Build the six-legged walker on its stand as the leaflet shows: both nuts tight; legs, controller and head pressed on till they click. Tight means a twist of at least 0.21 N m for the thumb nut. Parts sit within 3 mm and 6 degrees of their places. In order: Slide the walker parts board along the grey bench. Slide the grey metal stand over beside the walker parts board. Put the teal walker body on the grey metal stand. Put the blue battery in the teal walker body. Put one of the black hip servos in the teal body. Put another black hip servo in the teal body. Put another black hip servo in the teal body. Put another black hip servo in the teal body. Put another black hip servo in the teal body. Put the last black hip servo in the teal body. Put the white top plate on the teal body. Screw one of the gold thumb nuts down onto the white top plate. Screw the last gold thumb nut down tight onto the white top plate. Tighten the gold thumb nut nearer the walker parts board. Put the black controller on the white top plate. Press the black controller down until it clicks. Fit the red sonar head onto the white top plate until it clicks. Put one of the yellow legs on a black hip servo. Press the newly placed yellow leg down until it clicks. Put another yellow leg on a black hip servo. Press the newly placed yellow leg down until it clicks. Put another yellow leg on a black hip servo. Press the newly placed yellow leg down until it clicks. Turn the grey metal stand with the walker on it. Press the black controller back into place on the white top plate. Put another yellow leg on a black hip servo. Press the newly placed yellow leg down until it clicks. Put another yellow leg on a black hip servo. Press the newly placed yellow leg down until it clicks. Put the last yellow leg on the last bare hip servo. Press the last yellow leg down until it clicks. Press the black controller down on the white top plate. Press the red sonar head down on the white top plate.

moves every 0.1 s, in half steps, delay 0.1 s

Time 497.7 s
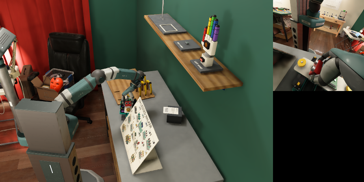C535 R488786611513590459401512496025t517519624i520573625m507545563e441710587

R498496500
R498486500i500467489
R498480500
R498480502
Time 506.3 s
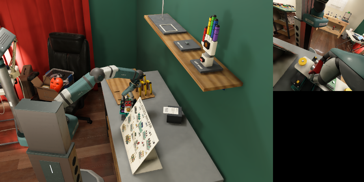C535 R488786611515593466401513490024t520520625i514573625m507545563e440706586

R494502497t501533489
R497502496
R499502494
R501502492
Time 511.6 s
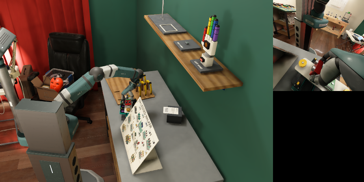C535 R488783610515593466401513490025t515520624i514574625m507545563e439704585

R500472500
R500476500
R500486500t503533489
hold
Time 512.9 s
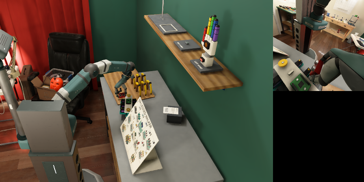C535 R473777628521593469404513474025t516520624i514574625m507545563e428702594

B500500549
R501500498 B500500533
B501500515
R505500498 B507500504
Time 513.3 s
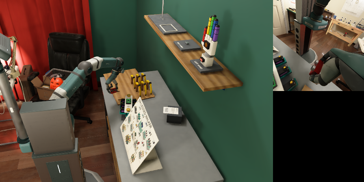C535 R457778641525593472409513460025t517520624i514574625m507545563e417702602

B519500503
B533500507
B546500511
B555501513
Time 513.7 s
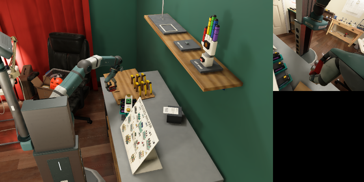C535 R454777650525593473410513459025t517520624i514574625m507545563e414702610

B560501515
R497500501 B560501514
B556501512
B549500511
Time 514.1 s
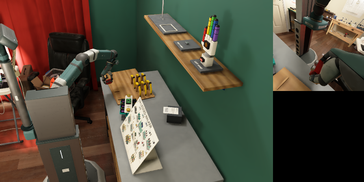C535 R444778677527593474412513455025t517520624i514574625m507545563e406702635

B539500509
B525500507
B511500504
hold
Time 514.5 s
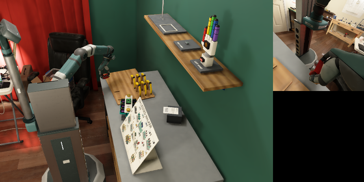C535 R436778696527593475413513452025t517520624i514574625m507545563e399702653

hold
hold
hold
R510500483502502501500
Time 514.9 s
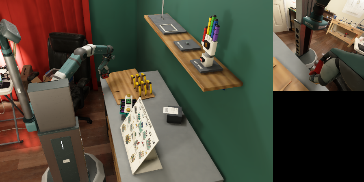C535 R436778696527593475413513452025t517520624i514574625m507545563e399702653

R521498464503504502500
R534498446502506504500
R541498434504508505500
R548498421505512503500
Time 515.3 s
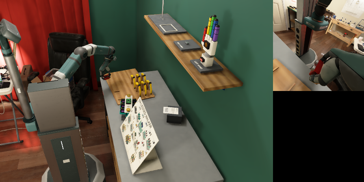C535 R440778690525594476412512455025t517520624i514574625m507545563e401698649

R553498413505514503500
R555498409507514504500
R554498411507514504500
R553498413505514503500
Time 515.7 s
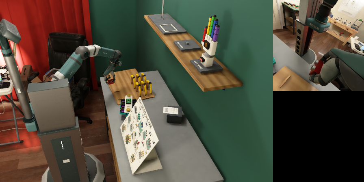C535 R451778671521595478407512464025t517520624i514574625m507545563e408691638

R554498411505514503500
R554498411506514501500
R551498412506516501500
R552498414506516501500
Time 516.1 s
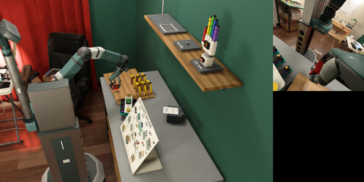C535 R463777651516597481404511475025t517520624i514574625m507545563e414688626

R555500414506514501500
R553500413507514500500
R553498413507514500500
R552498414507514500500
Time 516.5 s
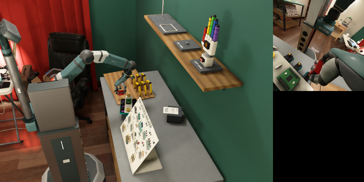C535 R475777631513598485402511486025t517520624i514574625m507545563e420689615

R550500418505514499500
R544504428505512499500
R535510444504508500500
R520522473
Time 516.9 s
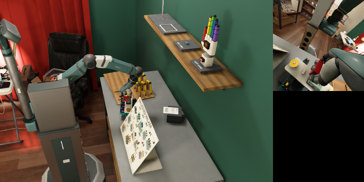C535 R486777613512599488401512496025t517520624i514574625m507545563e426692605

R507530495
R500520504
hold
R499500502
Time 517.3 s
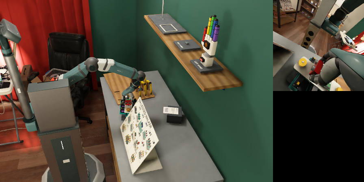C535 R489782609511599489401511498025t517520624i514574625m507545563e429696603

hold
hold
hold
R498512499
R501522498498502499500
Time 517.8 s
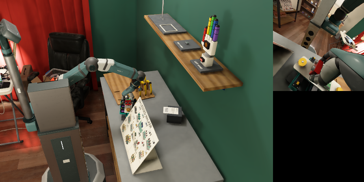C535 R489782609512599489401511498025t517520624i514574625m507545563e429696603

R505516499
R508506498
R503502495
R499502495500500500500
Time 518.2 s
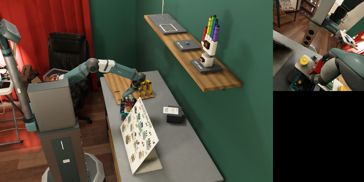C535 R489785609512599489401512499025t517520624i514574625m507545563e430698603

R493502496
R491502499
R493502505
R496502507
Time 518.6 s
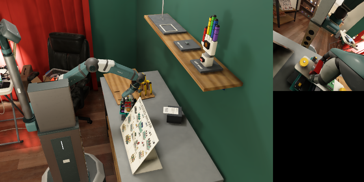C535 R488785608512599489401512499025t517520624i514574625m507545563e430697603

R500502507500498500500
R503502506
R505502503
R506502501
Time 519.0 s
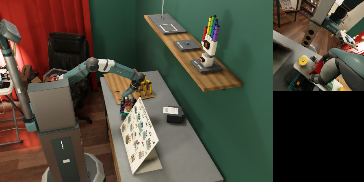C535 R488785610512599489401512499025t518520624i514574625m507545563e430697604

R505502499t500533490i505467489
R505502496
R503502495
R501502494
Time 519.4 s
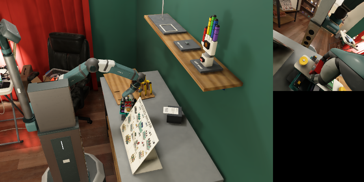C535 R489785609511599489401511499024t517520624i514574625m507545563e430698604

R499502495
R497502498
R496502500
R496502502
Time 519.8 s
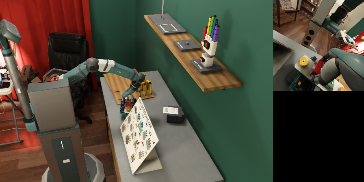C535 R489785609512599489401512499025t515520624i514574625m507545563e430697603

R498502503
R500504504
R501502503
R502502501
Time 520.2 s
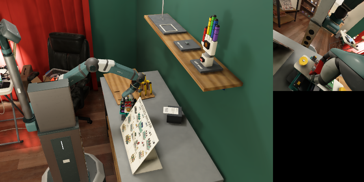C535 R488786609512599489401512499025t517519624i514574625m507545563e430697604

R503502499
R504502498
hold
R502504497
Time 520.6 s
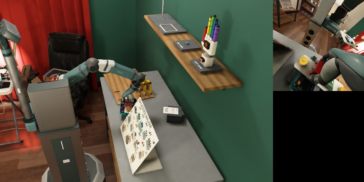C535 R489786609512599489401512499025t517520624i514574625m507545563e430697604

R501508498
R500512500
R500514500
hold
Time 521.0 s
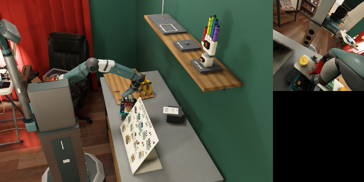C535 R489786609512599489401512499025t516519624i514574625m507545563e430697604

R501516498
R501522498
R501528498
R501530498
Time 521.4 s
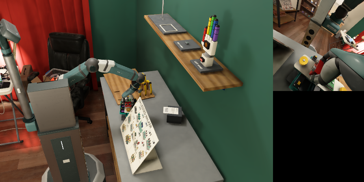C535 R488786609512599489401512499025t516519625i514573625m507545563e430698604

R503534499
R503534499
hold
hold
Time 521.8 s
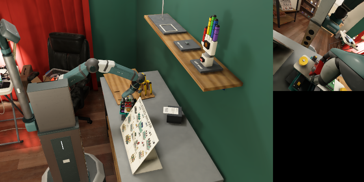C535 R488787609511599489401511499026t516517625i514571624m507545563e431698604

R504524500
R504514500
R504510500
R503506499
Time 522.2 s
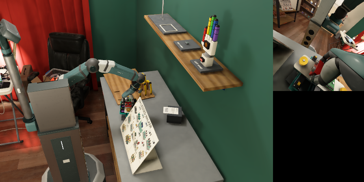C535 R488787609511599489401511499026t516518625i514572624m507545563e431698604

hold
hold
hold
R503498499
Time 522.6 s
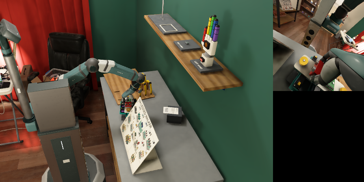C535 R488786609511599489401511499026t516518625i514572624m507545563e430698603

R503490499
R502484501
R502480501
R500488500
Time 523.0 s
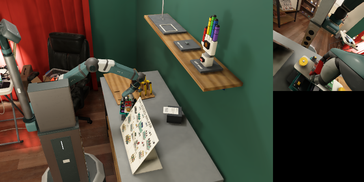C535 R489784609512599489401512499025t516519625i514573625m507545563e430697603

hold
hold
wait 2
R500508500498502499500
R498516499499504497500
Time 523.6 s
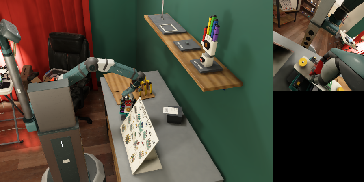C535 R489783609512599489401512499025t516519625i514573625m507545563e429696603

R501514498
hold
hold
R501502503
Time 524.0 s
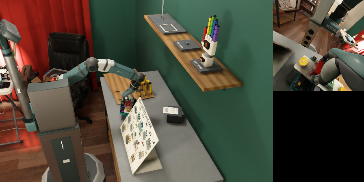C535 R489785609513598488401513500025t515519625i514573625m507545563e430696603

R499502502
R497504501
R498504499500502500500
R499502497
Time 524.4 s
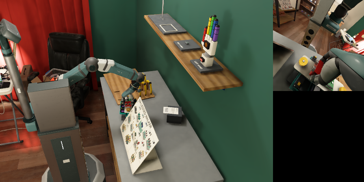C535 R488785609513598488401513500025t515519625i514573625m507545563e429696603

hold
R501502498
hold
R503502499
R502502501500500500500
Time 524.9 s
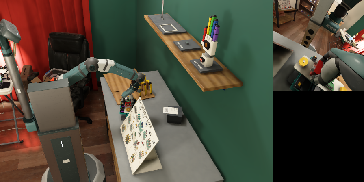C535 R488786609513598488401513501025t515519625i514573625m507545563e430696603

R500504500
R500508500
R500510500
hold
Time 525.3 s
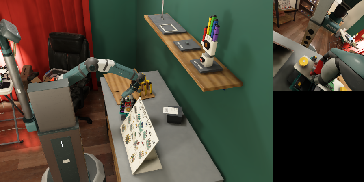C535 R488786609513598488401513501025t515519625i514573625m507545563e430696603

hold
hold
R501504498
R501502498t503526493i504475493
Rt501509499i501491499
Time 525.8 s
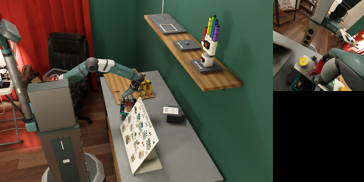C535 R488786609513598488401513501025t515519625i514573625m507545563e430696603

Rt500499500i500501500
Rt500497500i500503500
Rt500495500i500504500
R500502500t501491499i501509500m500499505
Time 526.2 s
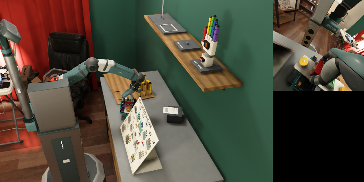C535 R488786609513598488401513501029t515517625i514576625m507545563e430697603

Rt500494500i501509500m500499506
Rt500497500i501503500m500500506
Rt500501500m499500506
Rm499500505
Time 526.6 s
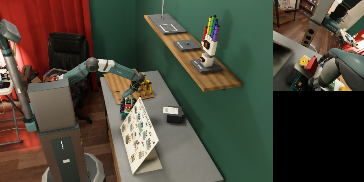C535 R488786609513598488401513501040t515510624i515584625m507544568e430697603

Rm500500504
Rm500500502
hold
R500496500
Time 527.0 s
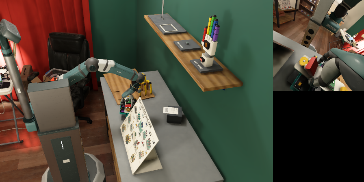C535 R488786609513598488401513501037t515511624i515583625m506544574e430697603

R500482500
R500468500
R498458499
R500458500
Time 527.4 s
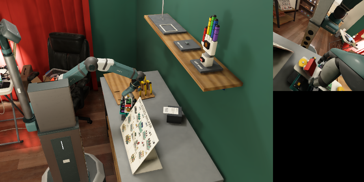C535 R488782609513598488401513501037t515511624i515583625m506544574e429695603

R500460500
R500466500
R500478500
hold
